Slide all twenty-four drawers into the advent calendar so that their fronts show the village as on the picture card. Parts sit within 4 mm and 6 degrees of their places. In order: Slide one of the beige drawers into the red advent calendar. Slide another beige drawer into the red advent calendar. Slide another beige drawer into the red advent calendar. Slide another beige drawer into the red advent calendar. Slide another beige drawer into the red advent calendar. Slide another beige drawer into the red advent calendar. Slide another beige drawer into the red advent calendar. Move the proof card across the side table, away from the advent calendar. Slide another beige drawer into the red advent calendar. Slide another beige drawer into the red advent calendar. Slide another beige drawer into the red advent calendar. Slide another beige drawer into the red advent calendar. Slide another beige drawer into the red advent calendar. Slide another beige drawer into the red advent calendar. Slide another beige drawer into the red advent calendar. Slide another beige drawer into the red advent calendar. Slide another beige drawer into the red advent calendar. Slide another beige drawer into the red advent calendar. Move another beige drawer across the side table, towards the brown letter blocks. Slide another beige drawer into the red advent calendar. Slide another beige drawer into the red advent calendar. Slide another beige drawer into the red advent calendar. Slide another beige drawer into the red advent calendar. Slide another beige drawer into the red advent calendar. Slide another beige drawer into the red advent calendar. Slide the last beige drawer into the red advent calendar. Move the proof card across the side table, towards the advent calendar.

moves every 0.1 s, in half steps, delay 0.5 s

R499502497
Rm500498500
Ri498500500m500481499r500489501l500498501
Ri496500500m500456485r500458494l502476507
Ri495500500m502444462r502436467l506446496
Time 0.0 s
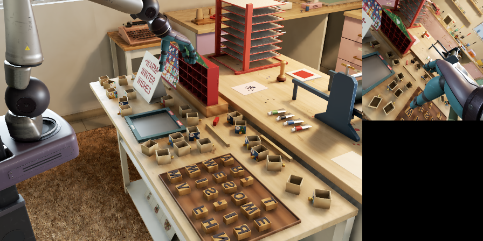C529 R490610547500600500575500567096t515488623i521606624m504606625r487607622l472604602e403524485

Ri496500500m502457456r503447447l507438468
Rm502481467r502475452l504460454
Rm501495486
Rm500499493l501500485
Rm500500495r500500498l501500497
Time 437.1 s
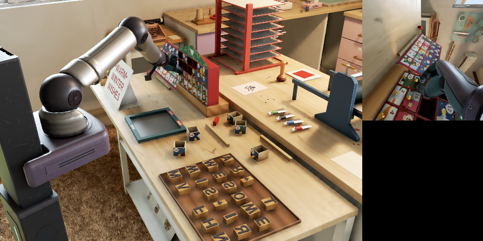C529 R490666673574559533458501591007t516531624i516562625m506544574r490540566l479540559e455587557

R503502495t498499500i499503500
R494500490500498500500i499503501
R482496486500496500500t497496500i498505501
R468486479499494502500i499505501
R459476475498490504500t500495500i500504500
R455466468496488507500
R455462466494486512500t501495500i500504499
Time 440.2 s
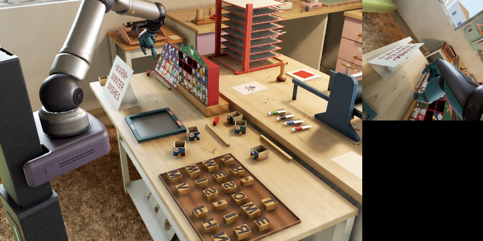C529 R458636651514598510438501579038t515510624i515583625m506544574r490540566l479540559e432558552

hold
hold
R499500497
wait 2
B500501500
B502506500
B504515500
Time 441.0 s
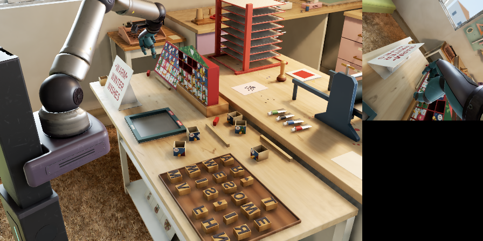C529 R458636652514598510438501579038t515510624i515583625m506544574r490540566l479540559e432559552

B506525500
B509535500
B511543500
B513550500
B514555499
B515559499
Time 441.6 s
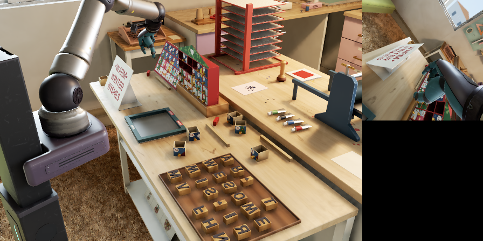C529 R456636655514598510438501579038t515510624i515583625m506544574r490540566l479540559e429559558

B515562500
B516563500
B516561500
B515558500
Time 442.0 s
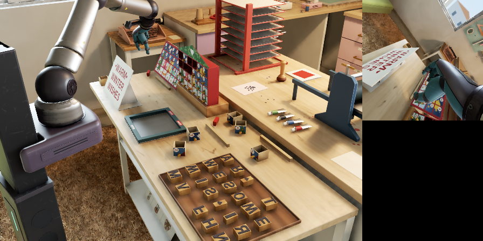C529 R447636673514598510438501579038t515510624i515583625m506544574r490540566l479540559e419559577

B514554500
B512549499
B511542499
B509533500
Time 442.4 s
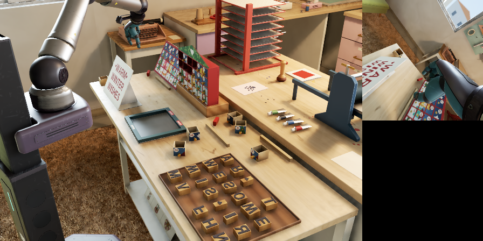C529 R433636697514598510439501579038t515510624i515583625m506544574r490540566l479540559e406559601

B506524500
B503514500
hold
hold
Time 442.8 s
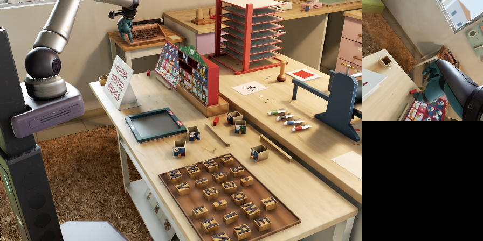C529 R423636718514598510439501579038t515510624i515583625m506544574r490540566l479540559e395558620

hold
hold
hold
hold
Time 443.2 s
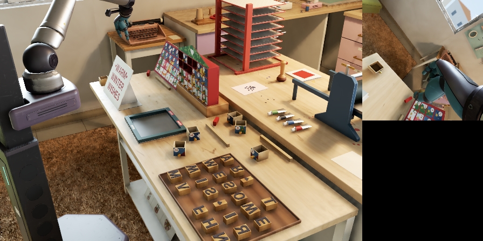C529 R418636726514598510439501579038t515510624i515583625m506544574r490540566l479540559e392558627

hold
R488500496
R476502494498502504500
R467506494495502506500
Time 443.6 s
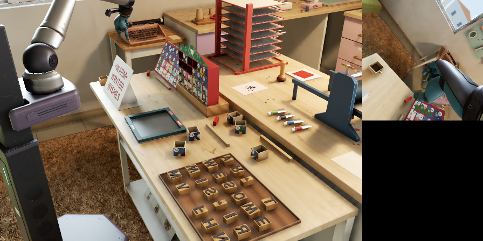C529 R418636726514598510439501579038t515510624i515583625m506544574r490540566l479540559e392559627

R468514493492504512500
R469526491487506516500
R470536489486508520500
R471542487484508523500
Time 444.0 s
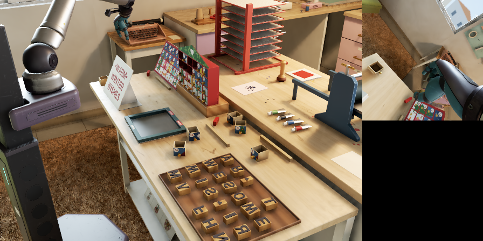C529 R418636726514598510439501579038t515510624i515583625m506544574r490540566l479540559e391558627

R472548484482510527500
R471556483480510530500
R468560484478512534500
R466564483479512537500
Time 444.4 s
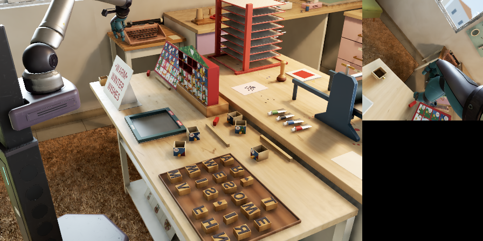C529 R412639725508600504441501581038t515510624i515583625m506544574r490540566l479540559e391560628

R464564482479512537500
R466562483480510535500
R470562485482510531500
R472562484485510530500e515544514
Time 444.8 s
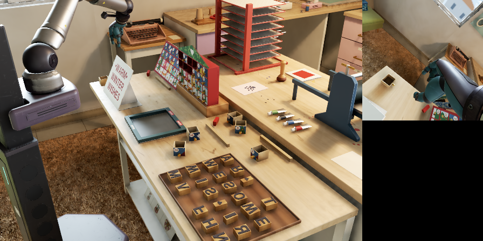C529 R406647722492599494445501584038t515510624i515583625m506544574r490540566l479540559e394566631

R475560483485510529500
R478558482486508527500
R482556482488508523500
R487556482493506519500
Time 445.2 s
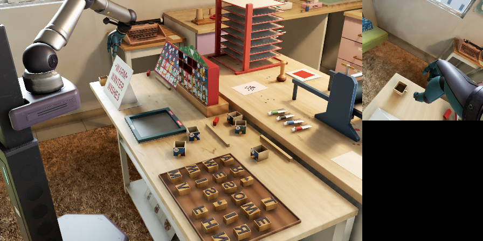C529 R400658720471594483451500587038t515510624i515583625m506544574r490540566l479540559e398575635

R490556484495506515500
R497552485
R500544487497502505500
R502536487
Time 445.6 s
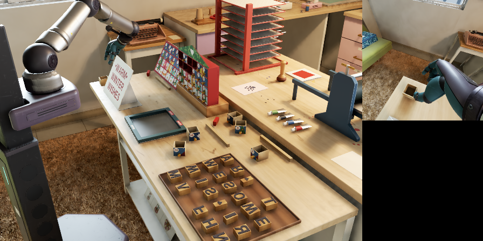C529 R395667717455586477455500590038t515510624i515583625m506544574r490540566l479540559e401583637

R501526489
R502518492
R501508494
hold
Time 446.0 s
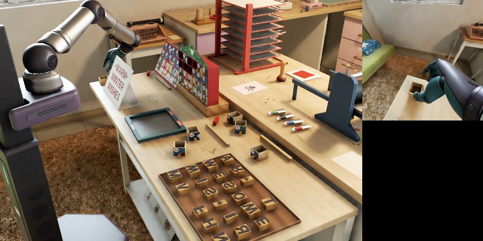C529 R393676715447581476458500591038t515510624i515583625m506544574r490540566l479540559e404589638

hold
hold
R498514499
R498526499
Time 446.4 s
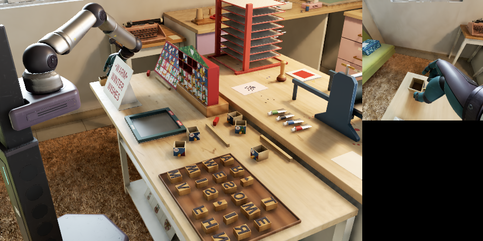C529 R393681713447581475458500591038t515510624i515583625m506544574r490540566l479540559e405591638

R500536500
R500538500
R501534498
R499528497
hold
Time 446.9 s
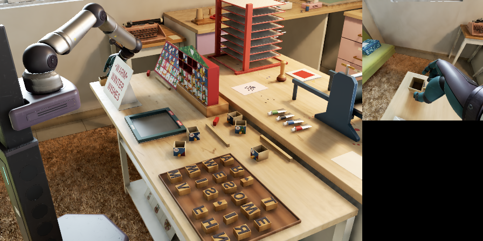C529 R393682713447581475458500591038t515510624i515583625m506544574r490540566l479540559e405592638

hold
R501504498
hold
hold
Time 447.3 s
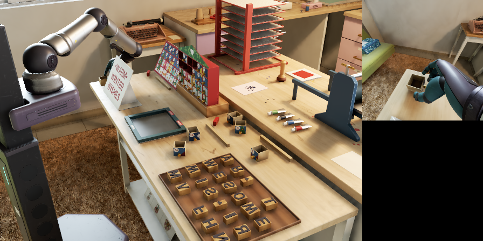C529 R393688714447581475458500591038t515510624i515583625m506544574r490540566l479540559e405597639

hold
hold
Rt500505500i500495500
hold
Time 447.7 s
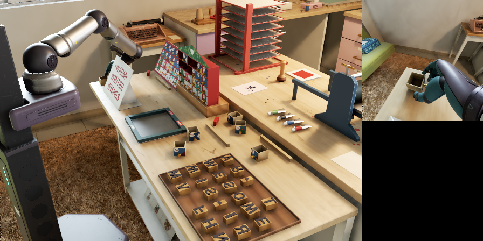C529 R393689713447581475458500591038t515510624i515583625m506544574r490540566l479540559e406598639

Rt500505500i500495500
Rt500504500i500495500
Rt500504500i500495500
Ri500495500
Rt500504500i500495500
Rt500501500i500498500
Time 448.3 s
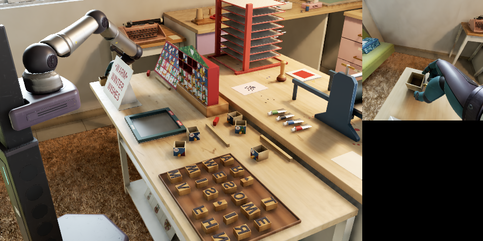C529 R393689714447581475458500591032t515514624i515579625m506544574r490540566l479540559e406598639

Rt501506499i501494499m500500499r500501499l500500499
Rt501510498i501490498m500500497r500500497l500500497
Rt501511498i501489498
Rt500512498i501488498m500500497r500500497
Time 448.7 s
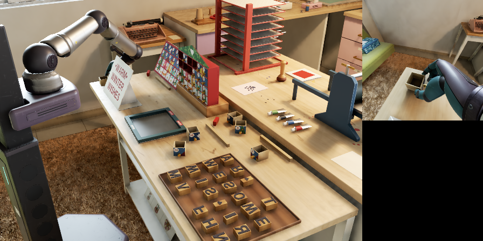C529 R393689714447581475458500591026t515517625i515574626m506544574r490540566l479540559e406598639

Rm500500497r500500497l501501498
Rm500500497l501501498
Rm500500497r500500497l501501498
Rm500500497r500501497l500500498
hold
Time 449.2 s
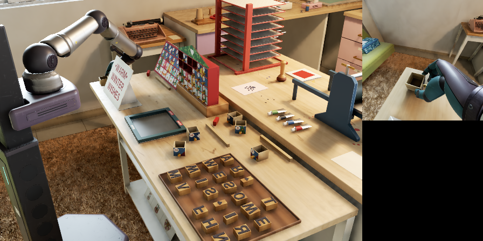C529 R393689714447581475458500591025t515519624i515573625m506544570r490540563l479540557e406598639

R498494499m500500497r500501497l500500498
R499482502
R497464505e487466498
R497450510t501512499m500501498r500501499l500501499
R496436512501504498500
R498424513501506498500
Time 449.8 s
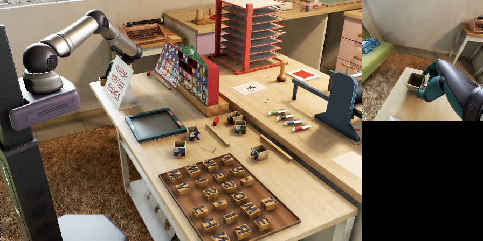C529 R393689714447581475458500591025t515519624i515573625m506544566r490541558l479540553e406598639

R507414513502512496500r500501499
R519412512504520493500
R534416508505528489500e481400470
R547424501505534485500
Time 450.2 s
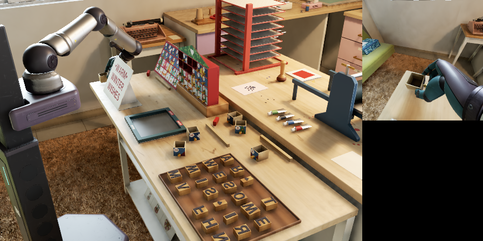C529 R393682715447581476459500591025t515519624i515573625m506545563r490542557l478541552e404593639

R556436495506536480500
R564448492505536478500
R568458490503536477500
R569464488503538477500
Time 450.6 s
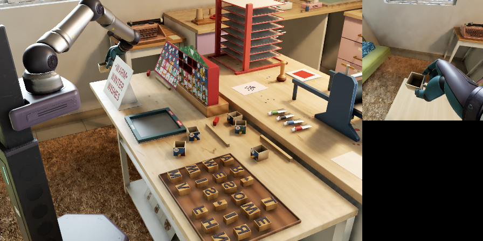C529 R395668718448583483468500595025t515519625i515573625m506545563r490542556l478542551e402580635

R568470485501538476500
R567474483500540478500
R568476481497540479500
R567476478498542481500
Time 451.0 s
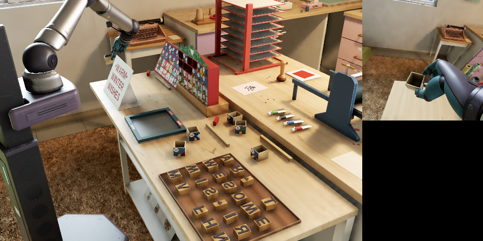C529 R406658718456589495489500599025t515519625i515573625m506545563r490542556l478542551e399566630

R568476476497542483500e455464482
R565478473497544485500
R562480471495544488500
R560482470496546491500
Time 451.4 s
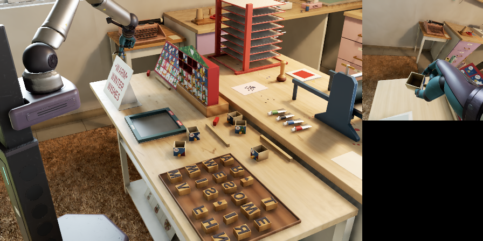C529 R418653716467594504512500599025t515519625i515573625m506545563r490542556l478542551e395558625

R558486469496546494500
R556488470498546495500t502512498l500500499
R552490468500548496500
R547492465499548497500
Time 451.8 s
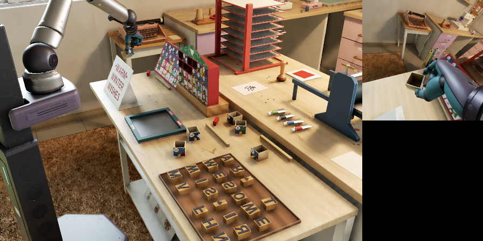C529 R429650712478597509537500593025t515519625i515573625m506545563r490542556l478542551e389553623

R543494464500548500500
R541496463502548501500
R540498462504548502500
R535496462505548503500e437520517
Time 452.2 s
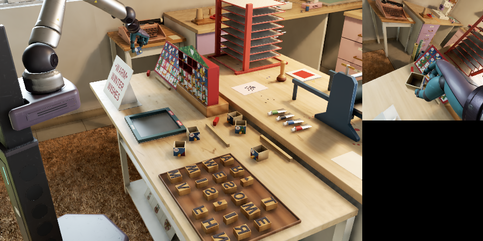C529 R439647707483598513561500579025t515519625i515573625m506545563r490543556l478542551e382552623

R532496463505548503500
R530496464505548503500
R528496463508548502500
R527498460508546502500
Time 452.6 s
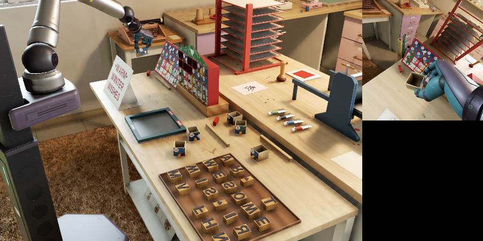C529 R446646702487598518581500559025t516519625i515573625m506545563r490543556l478542551e374553625

R527498460510546503500
R526498462511546501500
R525498464511548501500
R524498463511548501500
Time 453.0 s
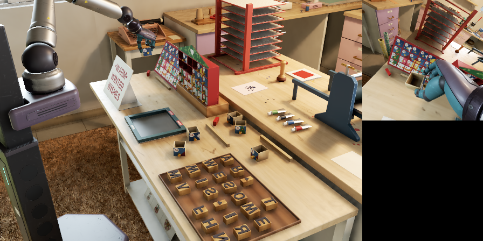C529 R452645696491597524594500534025t516519625i515573625m506545563r490543556l478542551e365558629

R524498461512548499500
R523496460512548499500
R522496462513546497500
R522496462513546497500e462564517
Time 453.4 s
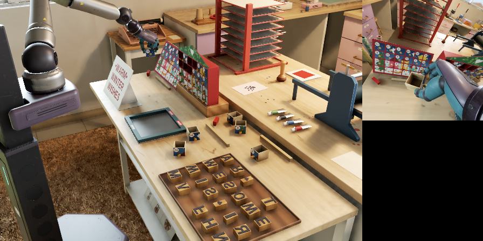C529 R456645690498595531600500507025t516519625i515573625m506545563r490543556l478542551e357565633

R520500461512546495500
R520500461512548495500
R518500460513548493500t500512498
R517498462513546493500
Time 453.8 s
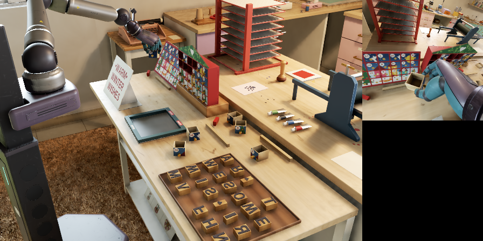C529 R461644684508593537598500480025t516519625i515573625m506545563r490543556l478542551e351574636

R517500462513546493500
R517500462511546492500
R518502464510546489500
R522502466510544489500
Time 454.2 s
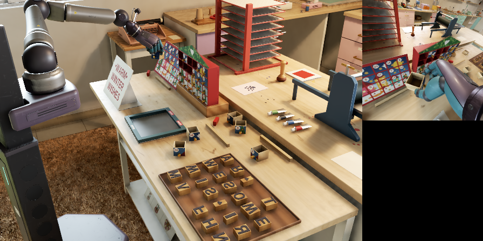C529 R465644678521589540589499454025t516519625i515573625m506545563r490543556l478542551e346586639

R523502469510542489500
R523502472509540491500
R524502479506536492500
R529500483505532491500
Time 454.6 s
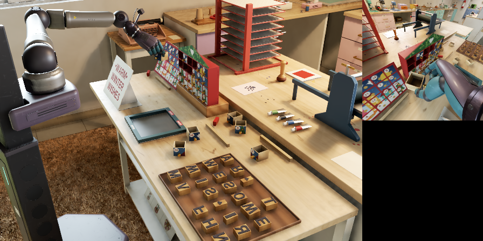C529 R468643672536585538573499432025t515519625i515573625m506545563r490543556l478542551e344597641

R535500493504526493500
R541500498503518495500
R540502505502512496500
R534504508
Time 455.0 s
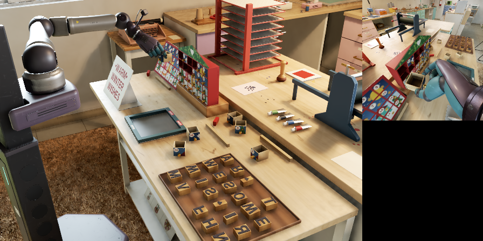C529 R472643667549581532555499416025t515519625i515573625m506545563r490543556l478542551e347606643

R523502507
Re516496504
R504500500
hold
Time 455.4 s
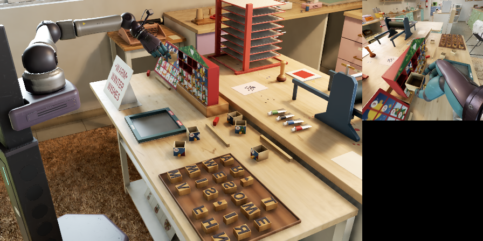C529 R479643667556579526543499410025t515519625i515573625m506545563r490543556l478542551e354610645

hold
hold
R503500499501498503500
R504500502502498505500
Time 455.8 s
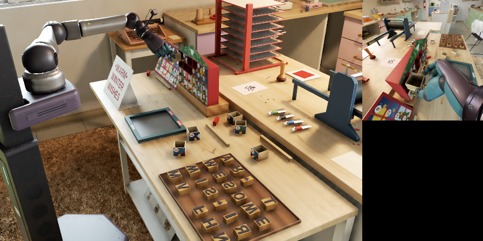C529 R482643668556579525542499409025t515519625i515573625m506545563r490543556l478542551e357611645

R507500504501498507500
R506500501499498506500
R504498500500498504500
hold
hold
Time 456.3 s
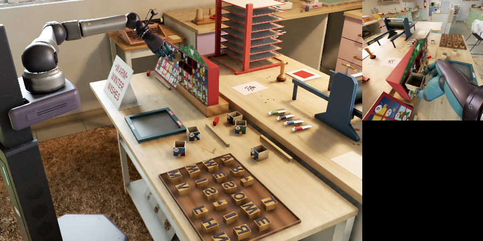C529 R482643669555579526543500410025t515519625i515573625m506545563r490543556l478542551e358610646

hold
hold
hold
R500502496
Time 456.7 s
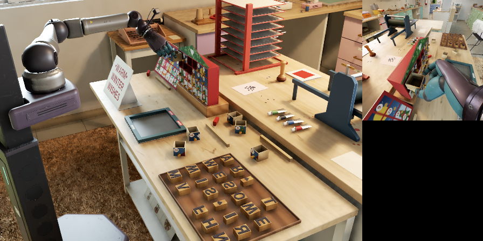C529 R483643669553581527544501410025t515519625i515573625m506545563r490543556l478542551e360608646

hold
hold
R502502496
hold
hold
R499502497500498496500
R497502496502498492500
R497502496502498492500
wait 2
R501500498
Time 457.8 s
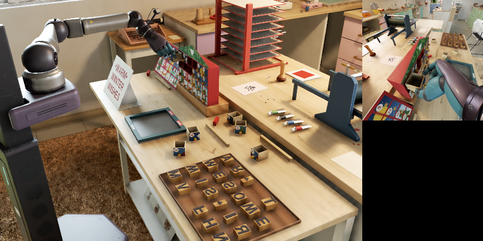C529 R483643669553581527544501410025t515519625i515573625m506545563r490543556l478542551e360609646

hold
hold
hold
R501502498
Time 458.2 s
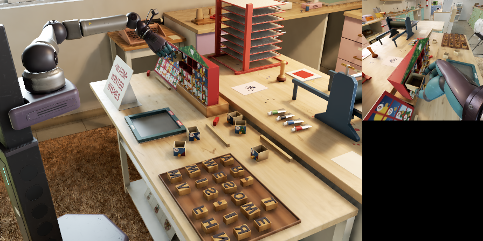C529 R483643669555578528545500411025t515519625i515573625m506545563r490543556l478542551e358610646

R502502501
R504502502
R505502503
R510502503502500501500
R513500502
R516500504
R515500505
R517502506
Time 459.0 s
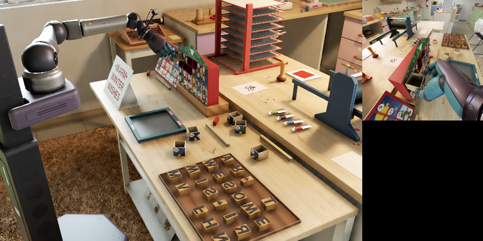C529 R483643670555578528545500411025t515519625i515573625m506545563r490543556l478542551e359610646

R517502506
R518502505
hold
hold
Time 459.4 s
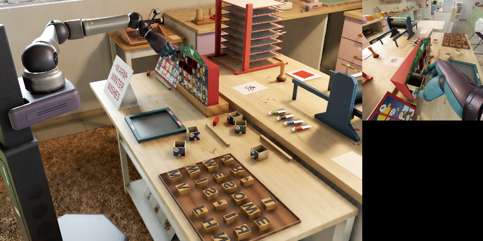C529 R486643671555579528545501411025t515519625i515573625m506545563r490543556l478542551e361610646

hold
hold
Rt500506499i501494499
Rt500499500i500499500
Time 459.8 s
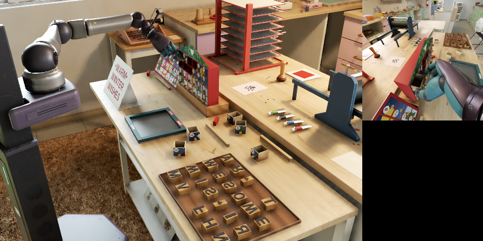C529 R489643672555579528545501411025t515519625i515573625m506545563r490543556l478542551e365610646

Rt500498500i500502500
Rt500496500i500504500
Rt500494500i500507500m500499503r500499502l500499501
Rt500495500m500499506r500497503l501498505
Rt500498500m500500507r500498506l500499504
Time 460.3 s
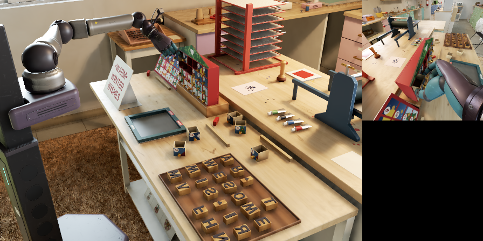C529 R489643672555579528545501411025t515519625i515573625m506545563r490543556l478542551e365610646

Ri500501500m500500506r500499504l501498504
R496502495m500500506r500500503l500499504
R484502492r500500502l501499504
R476504490r500500502l500501503
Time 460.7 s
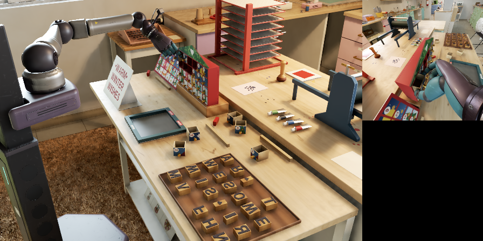C529 R489644672555579528545501411033t515514625i515579626m506544564r490542557l478541551e365610646

R473502486r500500502l500500502e475498496
R480502487t500502500i500498500r500500503l500500501
R487502491t501507499i501493499m500500499r500500501l500500499
Rt500510500i500490500m500500501r500500502l501500500
